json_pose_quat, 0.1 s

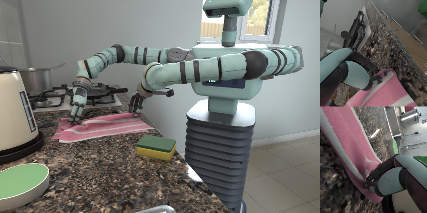R 564 -431 29, 28 -26 -92, 73 68 3, 0, tips 14 36 103, 18 47 105, 3 46 105. L 405 -283 29, 12 -22 -97, 54 83 -13, 0, tips 13 -35 103, 18 -46 105, 4 -45 104. Camera 1005 99 266, -87 -40 -28, -42 91 2
{"right": {"position": [0.564, -0.431, 0.029], "rotation": [0.183, 0.393, 0.899, -0.065], "gripper": 0.000, "thumb": [0.014, 0.036, 0.103], "index": [0.018, 0.047, 0.105], "middle": [0.003, 0.046, 0.105]}, "left": {"position": [0.405, -0.283, 0.029], "rotation": [0.086, 0.273, 0.954, -0.090], "gripper": 0.000, "thumb": [0.013, -0.035, 0.103], "index": [0.018, -0.046, 0.105], "middle": [0.004, -0.045, 0.104]}}

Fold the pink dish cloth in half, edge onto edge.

{"right": {"position": [0.559, -0.437, 0.026], "rotation": [0.178, 0.392, 0.900, -0.067], "thumb": [0.014, 0.044, 0.100], "index": [0.017, 0.040, 0.102], "middle": [0.003, 0.044, 0.104]}, "left": {"position": [0.399, -0.290, 0.027], "rotation": [0.088, 0.270, 0.955, -0.086], "gripper": 0.001, "thumb": [0.014, -0.037, 0.102], "index": [0.018, -0.044, 0.104], "middle": [0.004, -0.045, 0.105]}}
